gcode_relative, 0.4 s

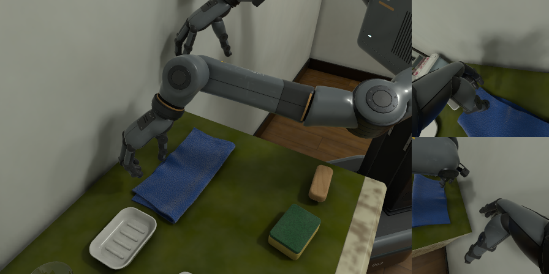R 601 -80 912, 0 0 -100, 100 0 0, 96, tips 17 -13 122, 29 106 124, 6 107 125, -18 107 121. L 784 126 791, -6 1 -100, -99 -12 6, 40, tips 16 -18 124, 26 -75 125, 6 -75 125, -15 -75 121. Camera 784 658 1320, -18 -72 -67, -97 25 -1

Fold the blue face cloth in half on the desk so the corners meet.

T1 G91 G1 X0.0 Y0.1 Z0.0
T2 G91 G1 X23.8 Y13.2 Z-10.9 A0.2 B-2.1 C14.0 S40.0
